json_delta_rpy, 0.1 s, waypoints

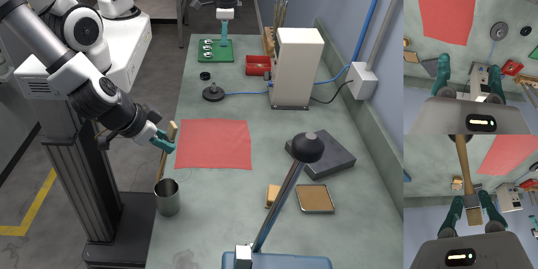R 274 -345 247, 52 30 -80, -50 87 0, 28. L 400 45 314, 0 0 -100, 0 100 0, 72. Camera 388 -832 704, -5 75 -67, 100 6 -1

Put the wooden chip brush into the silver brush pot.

{"right": {"position": {"x": 13.1, "y": 8.5, "z": -6.6}, "rotation": {"roll": 0.0, "pitch": 0.2, "yaw": 0.2}, "grip": 0.01}, "left": {"position": {"x": 0.0, "y": 0.5, "z": -0.4}, "rotation": {"roll": -0.1, "pitch": 0.0, "yaw": 0.0}}}
